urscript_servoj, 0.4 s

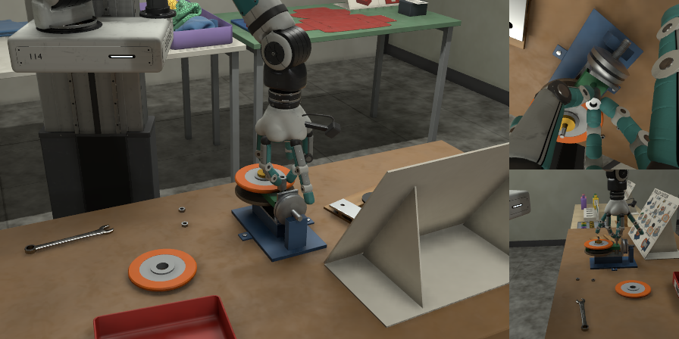R joints -53 46 93 0 41 138, 405 468 132, 0 0 -100, 9 -100 0, 13, tips 0 -14 146, 100 -33 140, 8 11 146, -9 12 146, -93 -30 144. Torso joints 861. Camera 1439 381 664, -89 3 -45, 3 100 1
servoj([-0.9323, 0.8069, 1.6168, 0.0051, 0.7130, 2.4122])
rq_move(235)
set_thumb([0.000, -0.014, 0.146])
set_index([0.100, -0.033, 0.140])
set_middle([0.008, 0.011, 0.146])
set_ring([-0.009, 0.012, 0.146])
set_little([-0.093, -0.030, 0.144])
set_torso([0.861])

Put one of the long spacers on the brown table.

servoj([-0.9340, 0.7843, 1.6250, 0.0050, 0.7282, 2.4141])
rq_move(255)
set_thumb([0.000, -0.006, 0.142])
set_index([0.100, -0.032, 0.140])
set_middle([0.003, 0.005, 0.143])
set_ring([-0.005, 0.007, 0.143])
set_little([-0.091, -0.029, 0.144])
